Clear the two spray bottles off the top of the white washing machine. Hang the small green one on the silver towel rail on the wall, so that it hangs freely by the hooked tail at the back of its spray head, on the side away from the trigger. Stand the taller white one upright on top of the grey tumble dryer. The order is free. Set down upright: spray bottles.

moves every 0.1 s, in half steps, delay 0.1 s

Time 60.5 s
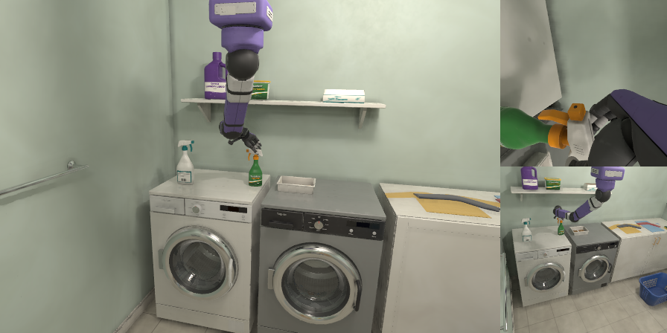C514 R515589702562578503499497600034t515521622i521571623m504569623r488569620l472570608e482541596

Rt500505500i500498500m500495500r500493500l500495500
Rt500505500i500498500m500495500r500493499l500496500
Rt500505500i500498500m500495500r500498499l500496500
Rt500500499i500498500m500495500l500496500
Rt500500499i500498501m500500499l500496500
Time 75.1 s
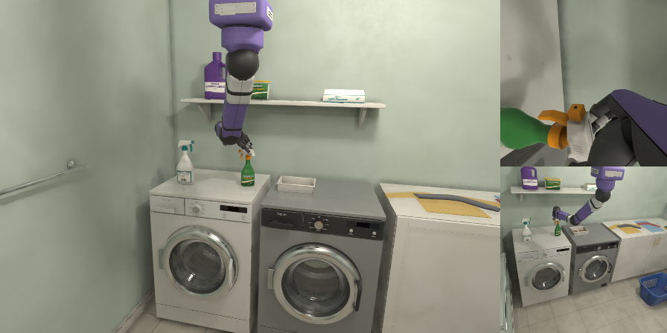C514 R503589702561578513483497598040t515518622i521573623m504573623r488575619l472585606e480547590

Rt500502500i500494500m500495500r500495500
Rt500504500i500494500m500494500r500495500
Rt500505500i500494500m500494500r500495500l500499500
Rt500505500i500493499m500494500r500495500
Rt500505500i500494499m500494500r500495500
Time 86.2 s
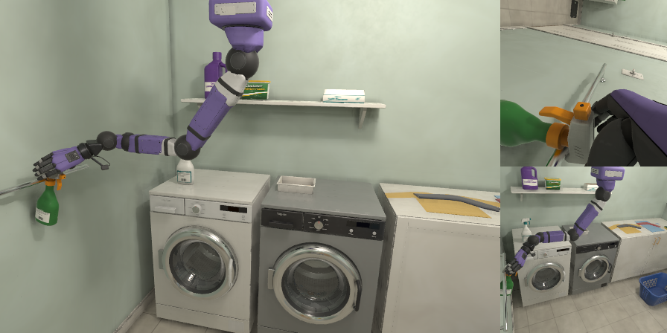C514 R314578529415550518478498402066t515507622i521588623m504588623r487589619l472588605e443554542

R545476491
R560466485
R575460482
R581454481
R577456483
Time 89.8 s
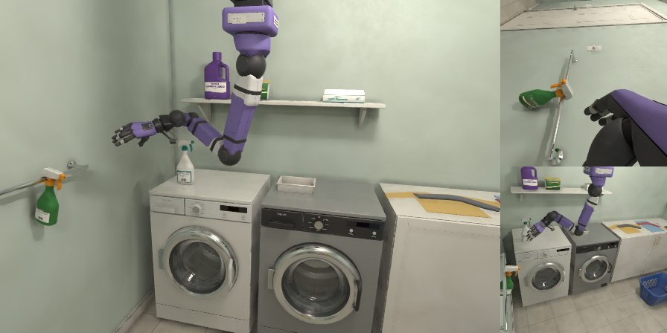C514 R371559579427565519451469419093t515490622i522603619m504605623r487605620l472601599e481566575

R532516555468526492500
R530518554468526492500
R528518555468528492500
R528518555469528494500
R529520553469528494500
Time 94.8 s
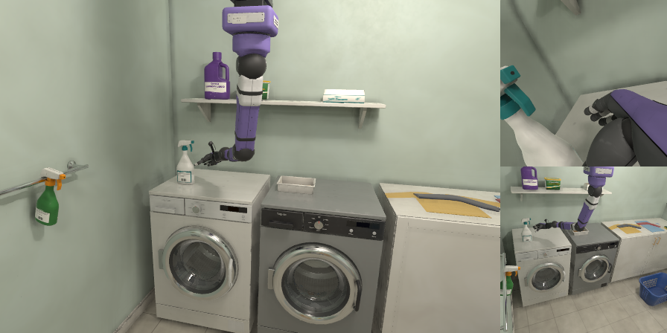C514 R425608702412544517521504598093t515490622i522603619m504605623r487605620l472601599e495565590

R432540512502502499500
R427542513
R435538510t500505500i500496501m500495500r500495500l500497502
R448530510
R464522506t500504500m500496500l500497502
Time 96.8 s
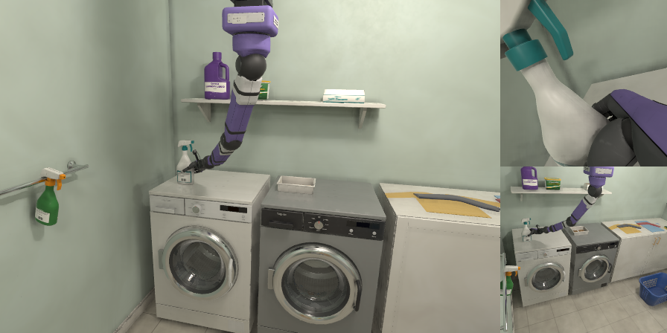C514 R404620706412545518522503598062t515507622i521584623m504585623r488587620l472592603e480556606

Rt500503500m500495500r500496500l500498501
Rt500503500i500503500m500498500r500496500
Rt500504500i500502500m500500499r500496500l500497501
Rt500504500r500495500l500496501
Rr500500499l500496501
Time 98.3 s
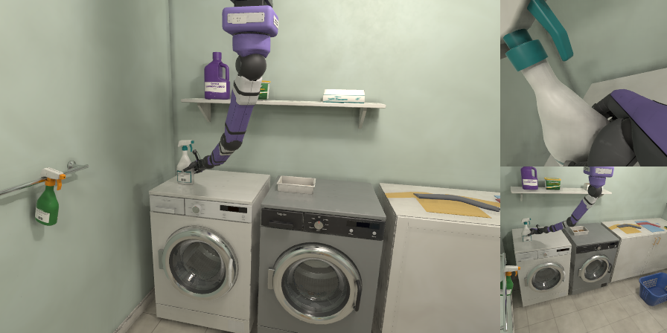C514 R404620705413545518522503598050t515516622i521582623m503581622r488581619l472580606e481556605

R498442505
R499444503
R500458500
R501474502
hold
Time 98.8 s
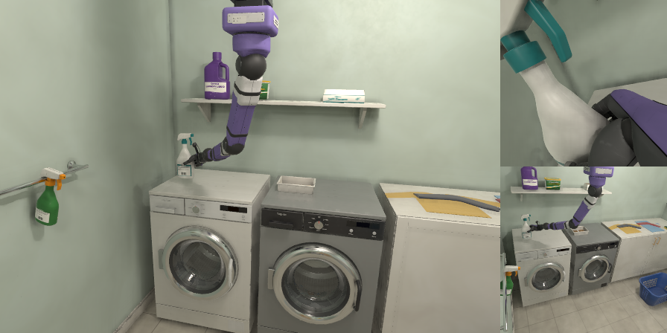C514 R404609705413545518522503598050t514516622i521581624m503581622r488581619l472580606e483559600

hold
hold
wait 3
R497496504
hold
hold
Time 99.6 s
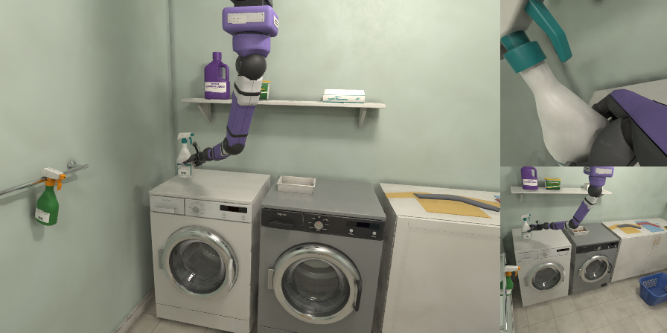C514 R404609706412545518522503598050t514516622i521581624m503581622r488581619l472580606e483560600

hold
R515494503500502500500
R534488504498504501500
R560486506499506503500
R576482506499508503500
R596478505499510503500
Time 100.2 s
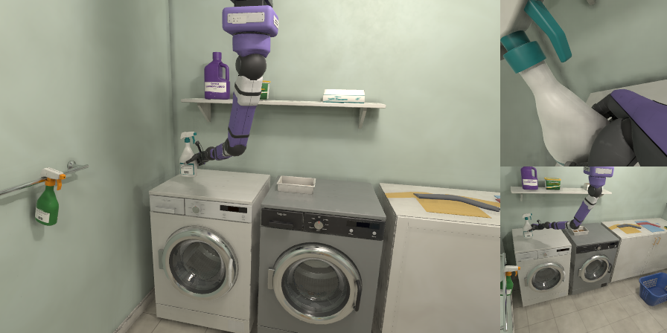C514 R410607706413544520524504597050t514516622i521581624m503581622r488581619l472580606e486561597

R609472500499512503500t506541484r500493500
R614468492500512504500
R614468483499512503500
R612464480501514502500
R613464477500516500500
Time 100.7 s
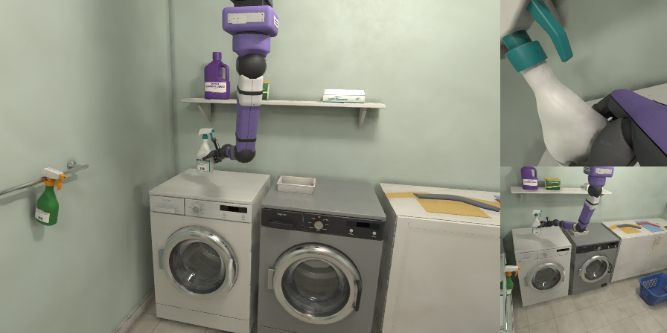C514 R436601705414543528533505594050t515516622i521581624m503581622r487581620l472580606e497566586

R611464478502518499500
R611466478502518499500
R613468482502520499500
R617470484501524497500
R617472489501526497500
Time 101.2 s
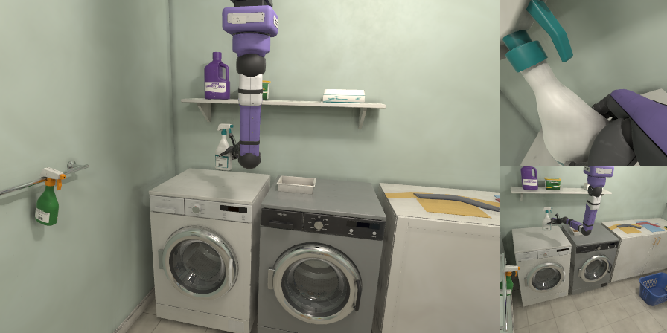C514 R465594700420543541548505588050t515516622i521581624m503581622r487581620l472580606e502569572

R617476489501526497500
R617478493500528500500
R617480493500528500500
R615482494500530500500
R616484491501530497500
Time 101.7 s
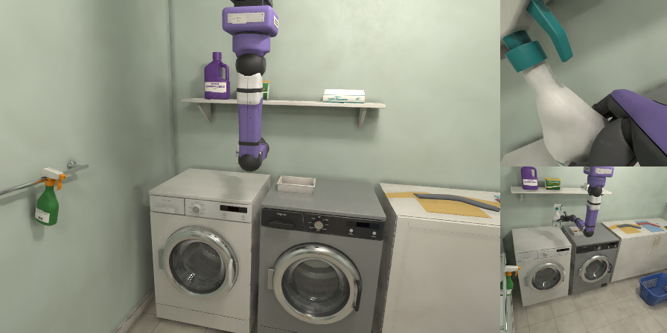C514 R495588698432544559567504575050t515516622i521581624m503581622r487581620l472580606e502570565

R617488489501530497500
R619488488500530500500
R618490486500530500500
R617490484500530500500
R615494481500532500500
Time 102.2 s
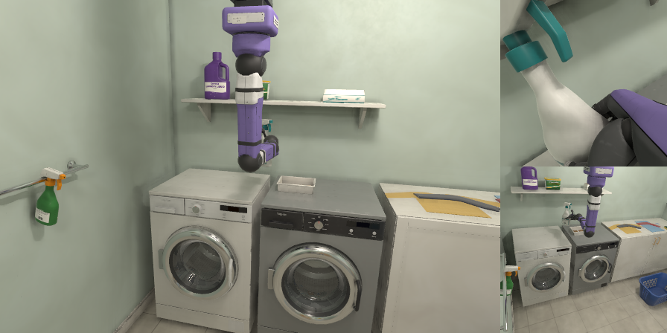C514 R525586696449544574583503555050t515516622i521581624m503581622r487581620l472580606e502570563

R616494478500532500500
R613498473500530500500
R614498472500530500500
R613502470500530500500
R610504467500530500500
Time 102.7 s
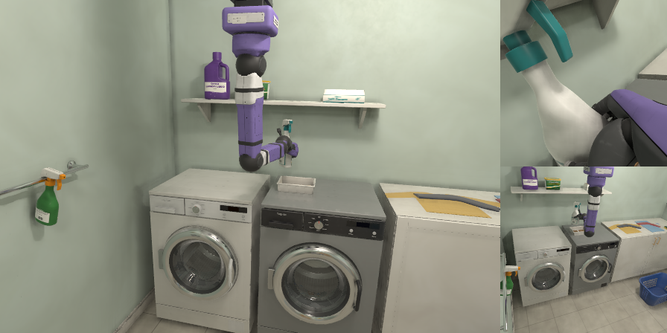C514 R555586691470544585595504531050t515516622i521581624m503581622r487581620l472580606e504570565

R611508465500530500500t504541484r500493499
R608512464500530500500
R611516465501530502500
R609520466501528502500
R609528470500526500500
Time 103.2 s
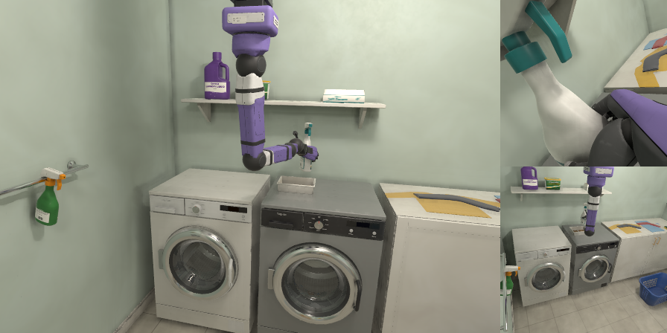C514 R584589682492544589600504507050t515516622i521581624m503581622r487581620l472580606e507569568

R606536474500524500500
R607546483500524500500
R605550488499524498500
R601554488497522499500
R594554485497520499500
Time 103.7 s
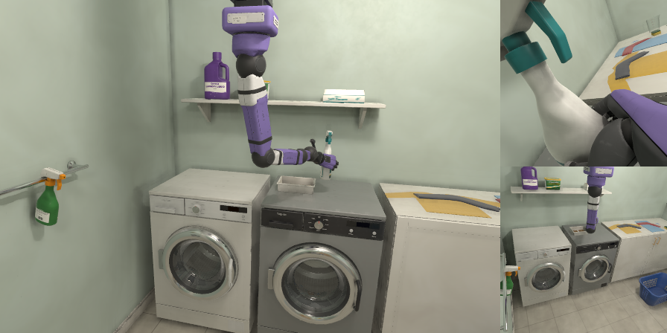C514 R612600676511544589599505486050t515516622i521581624m503581622r486581620l472580606e518567576

R572558486497516499500
R544560492499510498500
R516554496
R506542499
R501528502
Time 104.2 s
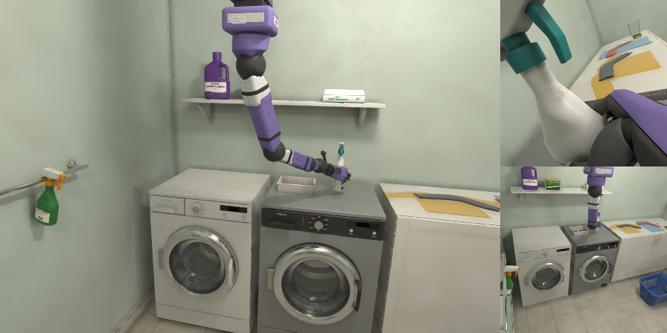C514 R628615673521544587597503475050t514516622i521581624m503581622r486581620l472580606e529563584

R499520503
hold
R500500500
hold
hold
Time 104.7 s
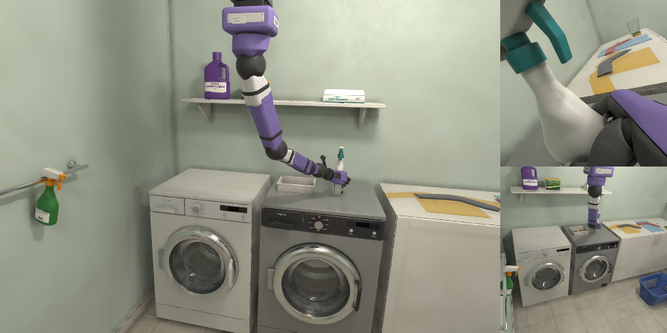C514 R628619673521544587597503475050t514516622i521581624m503581622r486581620l472580606e531562586

hold
hold
R504498500
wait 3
R500500500t503531491i500487499m501489498r501494500l501499501
Rt501511498i500496500m501496500r500498500l500500501
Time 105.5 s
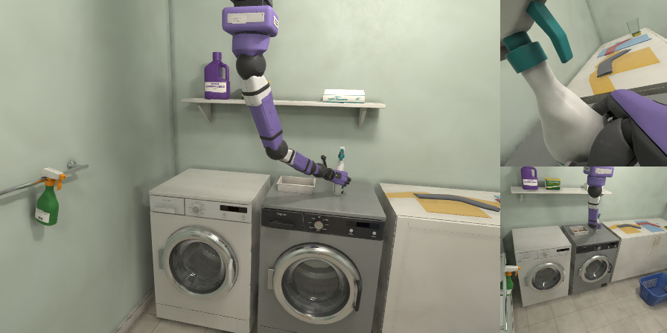C514 R628620673521544587597504475050t515516622i521581624m503581622r486581620l472580606e531561586

Rt500499500i500501500m500501500r500501500l500501500
Rt500498500i500502500m500502500r500502500l500503499
Rt500497500i500503500m500503500r500503500l500504499
Rt500497500i500504500m500504500r500505500l500505499
R500502500t500486499i500513497m500511500r500511500l501512496
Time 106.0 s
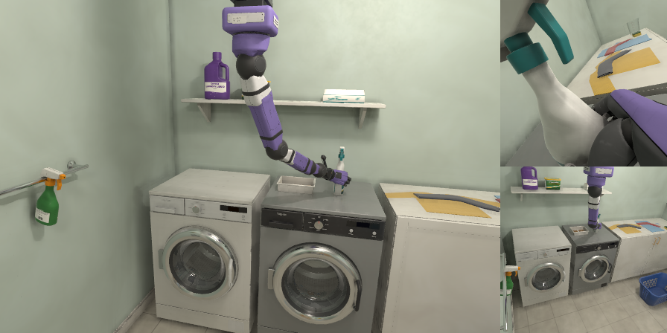C514 R629619674521544587597503475056t515513622i521584623m503583623r486583620l472582606e531561586

Rt500480499i500516496m500519500r501517500l501515494
Rt500481499i501513496m500517500r501518500l499515493
Rt501490500i501507498m501510500
Rl499504498
hold
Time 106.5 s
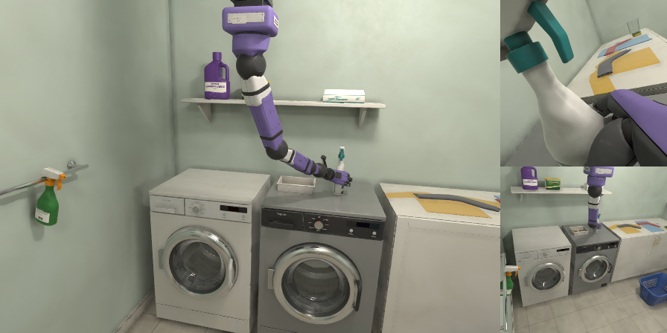C514 R629620674521544587597503475093t515490622i521602619m504604623r487605620l472601599e531561586

R499498498
R499494489
R495488478
R490480457
R484470442
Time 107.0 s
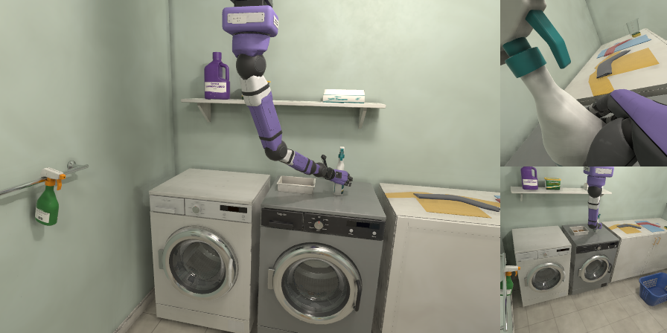C514 R628618672521544587597503475093t515490622i522603619m504605623r487606620l472602598e530562584

R483460427
R479454420
R480452413500500500500
R480456413
R483460423
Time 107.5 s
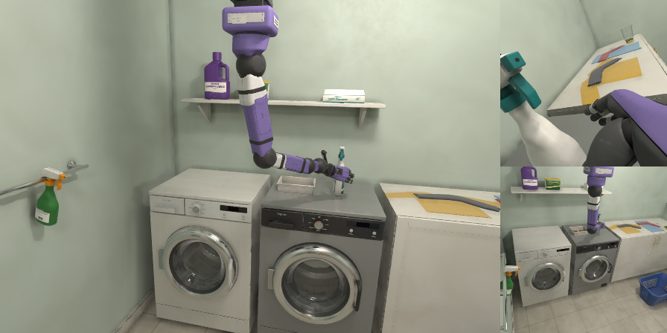C514 R624609654521545587597504474093t515490622i522603619m504605623r487606620l472602598e516568570

R485466435
R488474454
R492482468
R496490484
hold
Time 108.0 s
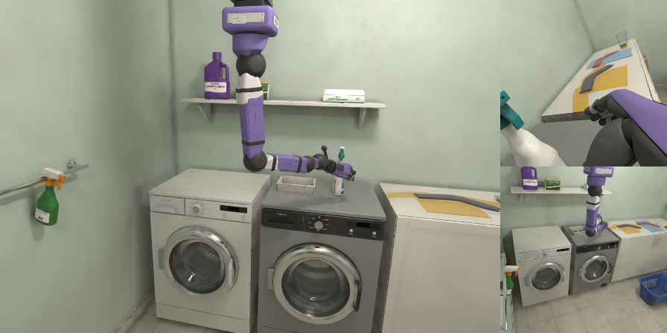C514 R620601639521545587597504474093t515490622i522603619m504605623r487606620l472602598e507570564

hold
hold
hold
hold
hold
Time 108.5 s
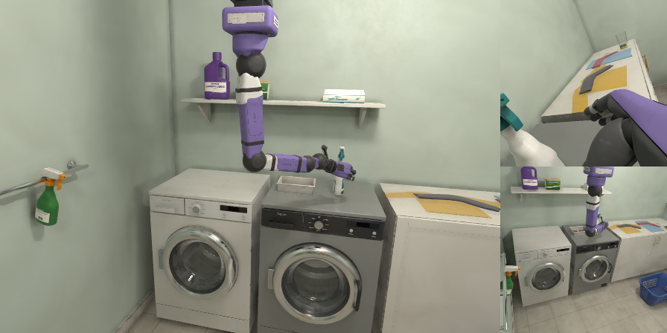C514 R620600638521545587597504474093t515490622i522603619m504605623r487606620l472602598e507570563

hold
hold
hold
hold
hold
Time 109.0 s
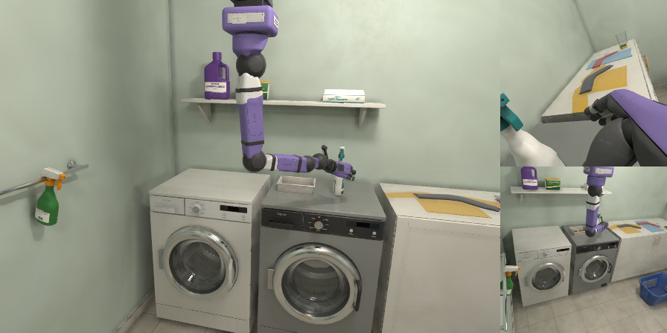C514 R620600638521545587597504474093t515490622i522603619m504605623r487606620l472602598e507570563

done
